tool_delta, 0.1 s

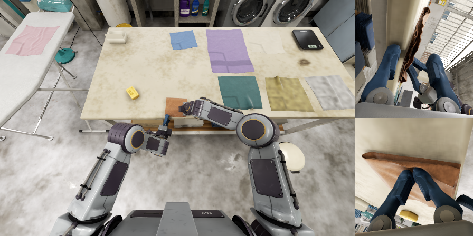R 35 642 309, -25 88 41, 1 43 -90, 0. L -58 646 244, 23 17 96, 1 -98 17, 36. Base. Head 0 69. Camera 1481, 0 93 36, 100 0 0

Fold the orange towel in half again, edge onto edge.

R500511498499500500501 L500499499 B500500500
